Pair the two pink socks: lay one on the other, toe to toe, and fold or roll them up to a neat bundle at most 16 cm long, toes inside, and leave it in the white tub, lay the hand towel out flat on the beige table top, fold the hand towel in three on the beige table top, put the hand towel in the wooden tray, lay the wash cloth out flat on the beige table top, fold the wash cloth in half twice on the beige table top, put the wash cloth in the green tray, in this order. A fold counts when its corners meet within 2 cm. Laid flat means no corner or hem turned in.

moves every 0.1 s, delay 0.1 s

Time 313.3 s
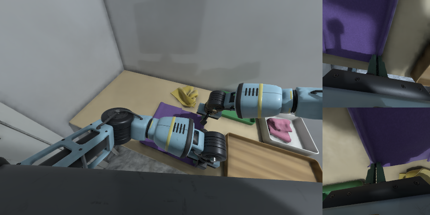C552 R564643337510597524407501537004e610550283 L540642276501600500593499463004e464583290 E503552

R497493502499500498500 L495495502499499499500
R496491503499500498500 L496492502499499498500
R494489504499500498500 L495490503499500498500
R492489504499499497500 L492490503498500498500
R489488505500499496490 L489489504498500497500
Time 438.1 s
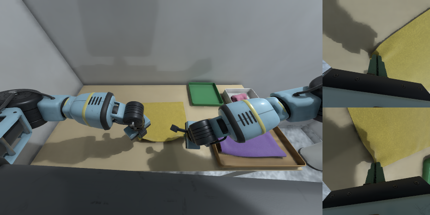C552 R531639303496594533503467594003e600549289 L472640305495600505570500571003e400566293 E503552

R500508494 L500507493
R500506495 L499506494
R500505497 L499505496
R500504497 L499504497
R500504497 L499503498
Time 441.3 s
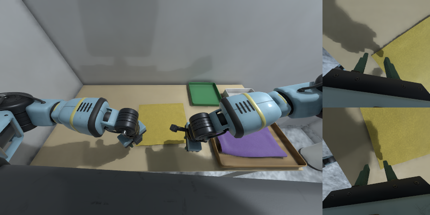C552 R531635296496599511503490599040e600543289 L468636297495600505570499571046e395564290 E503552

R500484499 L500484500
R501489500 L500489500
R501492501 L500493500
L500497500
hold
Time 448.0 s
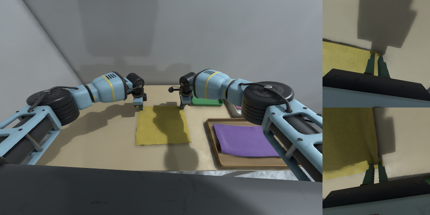C552 R533644358500600501495499600012e571561297 L466644356500600501495499600010e418569299 E503552

L499503499499500500496
hold
R501504498
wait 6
R501504501499500500514 L499503501500499501504
R501503504499500500512 L499502503500499501512
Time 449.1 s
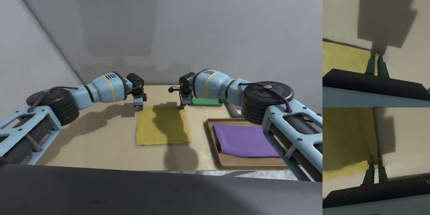C552 R533644358500600500495500600012e571561297 L467644355501600500495500600009e418569299 E503552

R501502505 L499502504
R500502504500500500508 L499501505499500500511
R500501505 L499500506
R500499505500500500511 L499499506500500500504
R500497504 L499496505
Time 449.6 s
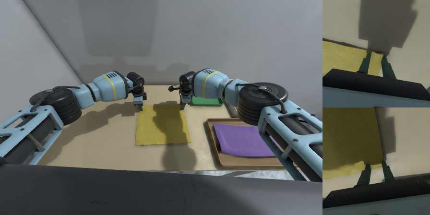C552 R533644360500600500495500600037e567562297 L466644358500600500494500600036e420569299 E503552

R500494503500500499509 L500494503501500500510
R500494498 L501493497
R500496494 L501493491
R501499495 L500496493
hold
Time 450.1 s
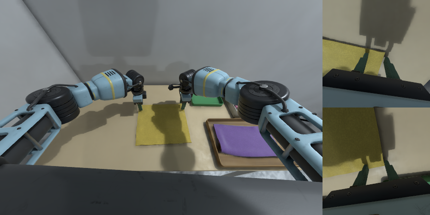C552 R533641360501600500495500600046e569560297 L466640357500600501494499600046e417567299 E503552

R500500500
hold
hold
hold
R500504499 L500504499
R500507499 L499507499
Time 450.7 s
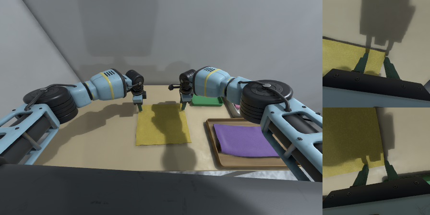C552 R533641360501600500495500600046e569560297 L466640356500600501494499600046e417567299 E503552

R499508499 L499508499
R499506499 L500507500
R500504498 L500506500
R500503499
R500503499 L500502500
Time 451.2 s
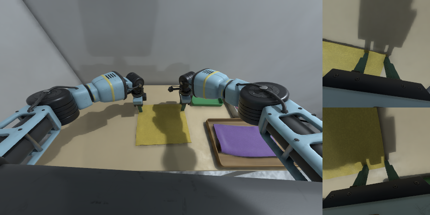C552 R533644359500600500495500600046e569562297 L466644356500600501494499600046e418569299 E503552

R500503499500500500495 L500502500499500500495
R500503498 L500502499
R500503497500500500495 L501502499500500500493
R500503497500500500496e503497501 L501502498
R500503497499500500495 L501502498500501500497
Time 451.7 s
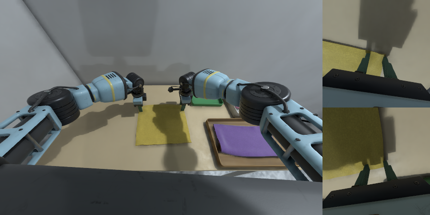C552 R533644359500600500495500600040e570562297 L466644356500600500494500600036e418569299 E503552

R500502497499500500496 L500502498
R500502497500500500495 L500502497500500500495
L500502497
R501503497500500500495 L500502497500500500496
R501503497
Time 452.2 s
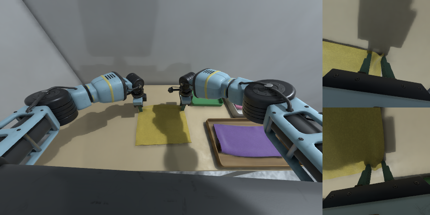C552 R533644357500600500495500600025e571560297 L466644354500600501495499600025e417569298 E503552

R501503497500500500495 L500503498500500500496
R501503497 L500503497
R501503497499500500496 L500502496499500500496
R501502497 L500503496
R501502497500500500495 L500503498500500500495
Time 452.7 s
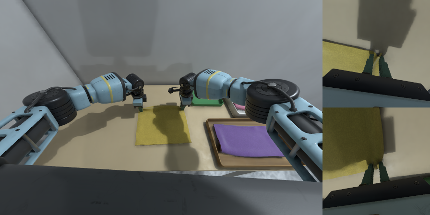C552 R533644356500600500495500600016e573559297 L466644353500600500495500600017e416569298 E503552

R501502496 L500503497
R501502497500500500497 L499503497500499500497
R501502497 L499502497
R501502497499500499497 L499502498499500501497
R501502497 L499502498
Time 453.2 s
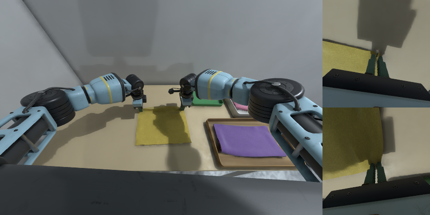C552 R533644354500600500495500600004e575558297 L467644352500600501494499600005e415569298 E503552

R501502497 L500502498500500500500
L500502498
hold
R500502499500500500490 L499502499500500500490
R500502499500500500505
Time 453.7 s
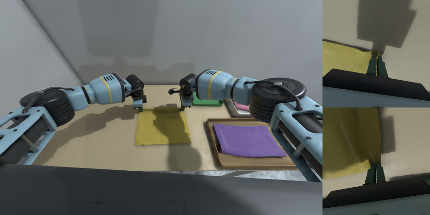C552 R533644354500600500495500600004e575558297 L467644351500600501494499600004e414569298 E503552

hold
hold
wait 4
R500501499 L499500499
R501498498500501500500 L499498498e497495501
R501495497501501500500 L499495497501500500500
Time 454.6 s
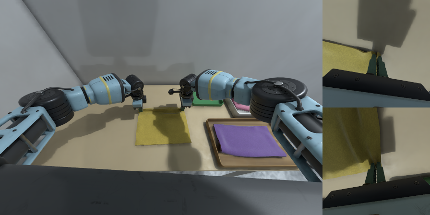C552 R533643353500600500495500600004e575558296 L466643351500600501495499600004e414569297 E503552

R501491497502500500500 L500491496
R500488496502500500500 L501488494502500500500
R500488494502500500500 L500486493502500501500
R500487492502500500500 L500486492502500501500
R500485489502500500500 L500485489503500500500
